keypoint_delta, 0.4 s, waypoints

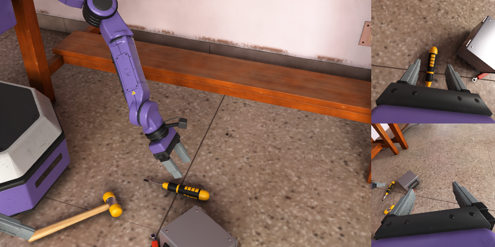R -285 635 423, 82 57 2, 1 1 -100, 94. L -6 910 930, 52 83 -20, -35 0 -94, 63. Camera 1029, 0 62 78, 100 -1 0

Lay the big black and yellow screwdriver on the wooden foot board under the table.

R500546500 L500547499500500501500500501
